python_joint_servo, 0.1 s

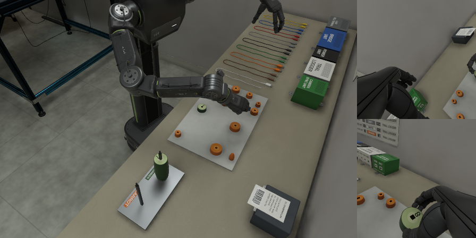R joints 64 32 -58 75 81 -58 17, 631 -85 120, -18 43 -89, 92 40 0, 39, tips 13 12 104, 20 63 105, 5 64 105, -8 35 48, -18 35 43. L joints 134 31 -112 93 95 -71 60, 565 108 371, 0 0 -100, -100 0 0, 81, tips 13 10 103, 18 -89 104, 3 -90 105, -11 -90 102, -24 -88 86. Torso joints 731. Base. Camera 951 -752 828, -47 47 -75, 71 70 0
right.servo_j([1.114, 0.555, -1.009, 1.310, 1.412, -1.010, 0.289])
right.gripper.move(0.039)
right.move_thumb(0.013, 0.012, 0.104)
right.move_index(0.020, 0.063, 0.105)
right.move_middle(0.005, 0.064, 0.105)
right.move_ring(-0.008, 0.035, 0.048)
right.move_little(-0.018, 0.035, 0.043)
left.servo_j([2.332, 0.541, -1.958, 1.620, 1.657, -1.241, 1.046])
left.gripper.move(0.081)
left.move_thumb(0.013, 0.010, 0.103)
left.move_index(0.018, -0.089, 0.104)
left.move_middle(0.003, -0.090, 0.105)
left.move_ring(-0.011, -0.090, 0.102)
left.move_little(-0.024, -0.088, 0.086)
torso.move(0.731)
base.move(0.000, 0.000, 0.000)

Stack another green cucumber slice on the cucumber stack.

right.servo_j([1.105, 0.739, -0.968, 1.484, 1.337, -1.022, 0.529])
right.gripper.move(0.024)
right.move_thumb(0.013, 0.026, 0.102)
right.move_index(0.019, 0.056, 0.104)
right.move_middle(0.005, 0.057, 0.104)
right.move_ring(-0.009, 0.035, 0.047)
right.move_little(-0.018, 0.034, 0.044)
